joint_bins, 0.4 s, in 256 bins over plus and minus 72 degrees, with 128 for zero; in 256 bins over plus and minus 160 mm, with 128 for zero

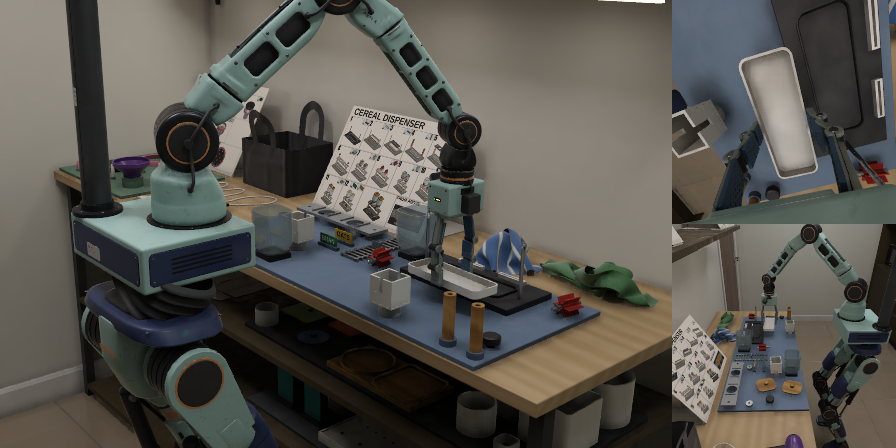R joints 26 41 -1 101 0 38 -113, 477 -228 79, 0 -1 -100, 100 -7 0, 67. Torso joints 390. Base. Camera -706 -1271 669, 62 73 -30, 76 -64 1

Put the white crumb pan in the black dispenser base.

118 137 127 109 129 138 132 101 128 128 128 128
